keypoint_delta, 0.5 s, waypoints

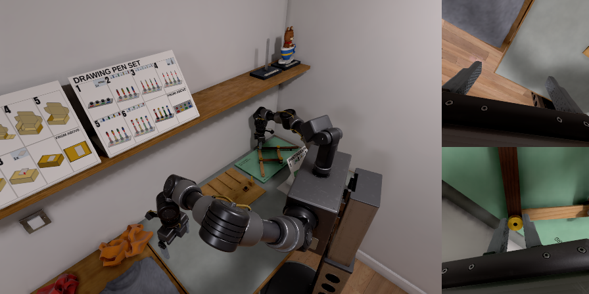R 247 1136 1529, 0 100 0, 12 0 -99, 24. L -197 840 545, 0 100 0, 49 0 87, 110. Base. Camera 1201, -2 59 80, 100 4 0

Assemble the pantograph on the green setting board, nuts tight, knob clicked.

R500500501533500483466500514 L500500500499500500499500500 B500500500
